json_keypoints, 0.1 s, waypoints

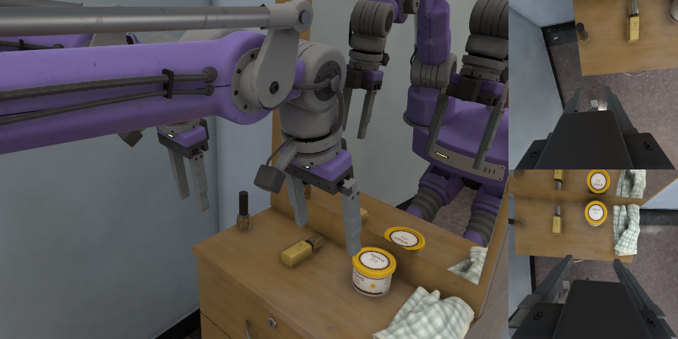R 535 -189 171, 27 -1 -96, -1 -100 0, 80. L 495 62 130, 13 0 -99, 0 -100 0, 43. Camera 89 -519 546, 61 65 -46, 73 -68 1
{"right": {"points": [502.5, -187.9, 286.4, 535.4, -138.8, 170.6, 534.2, -238.8, 171.1]}, "left": {"points": [479.8, 61.6, 248.8, 495.0, 30.5, 129.7, 495.0, 93.3, 129.8]}}

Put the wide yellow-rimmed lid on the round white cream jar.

{"done": true}
